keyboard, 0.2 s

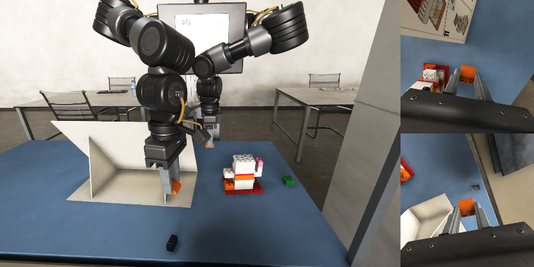R -73 271 357, 0 100 0, -26 0 -96, 30. L 31 307 660, 0 100 0, 3 0 100, 30. Base. Camera 436, -1 38 92, 100 2 0

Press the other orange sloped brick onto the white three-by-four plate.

R> x30 L> d27 r16 s21 q1 x30
